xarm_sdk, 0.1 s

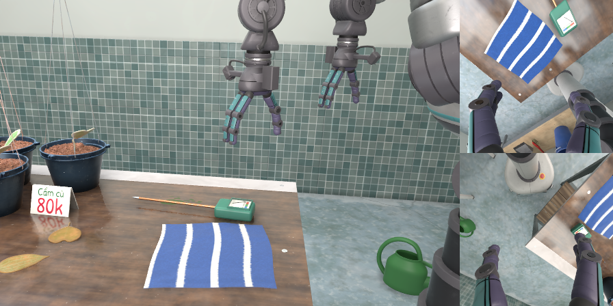R 272 40 230, 0 0 -100, 0 100 0, 83, tips 0 -50 96, 8 49 97, -8 49 97. L 244 285 206, 0 0 -100, -3 -100 0, 80, tips 0 46 96, 8 -45 97, -8 -45 97. Camera -162 659 343, 74 -60 -29, -62 -78 3
right.set_servo_cartesian([271.7, 40.3, 230.1, 180.0, 0.1, -180.0])
right.set_gripper_position(850)
right.move_thumb(0.0, -49.8, 96.1)
right.move_index(7.6, 49.0, 96.9)
right.move_middle(-7.6, 49.0, 96.9)
left.set_servo_cartesian([244.2, 284.6, 206.0, 179.9, 0.0, -1.7])
left.set_gripper_position(821)
left.move_thumb(0.0, 46.3, 96.3)
left.move_index(7.6, -45.4, 97.1)
left.move_middle(-7.6, -45.4, 97.1)

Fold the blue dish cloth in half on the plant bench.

right.set_servo_cartesian([272.3, 32.7, 230.8, 180.0, 0.1, -180.0])
left.set_servo_cartesian([263.0, 308.7, 180.6, 179.9, 0.1, -7.7])
left.set_gripper_position(632)
left.move_thumb(0.0, 35.3, 96.3)
left.move_index(7.6, -35.3, 97.1)
left.move_middle(-7.6, -35.3, 97.1)
